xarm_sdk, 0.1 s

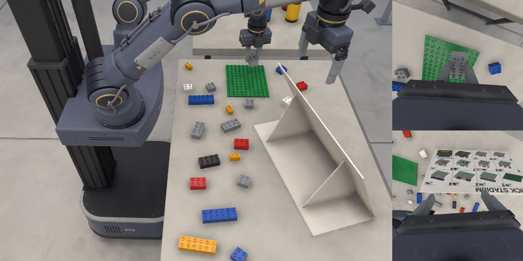R 609 -214 345, 0 0 -100, 40 -91 0, 110. L 519 197 68, 0 0 -100, 98 22 0, 30. Base. Camera 328 -894 851, -2 67 -75, 100 3 0
right.set_servo_cartesian([608.6, -213.7, 344.6, 179.8, 0.0, 23.8])
right.set_gripper_position(850)
left.set_servo_cartesian([518.7, 197.0, 68.2, -179.8, -0.1, 102.8])
left.set_gripper_position(235)
base.move(0.0, 0.0, 0.0)

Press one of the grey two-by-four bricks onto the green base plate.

right.set_servo_cartesian([608.5, -213.8, 344.5, 179.9, 0.0, 23.8])
left.set_servo_cartesian([551.1, 199.3, 63.5, -180.2, 0.0, 94.6])
left.set_gripper_position(1)
base.move(0.1, 0.0, 0.0)
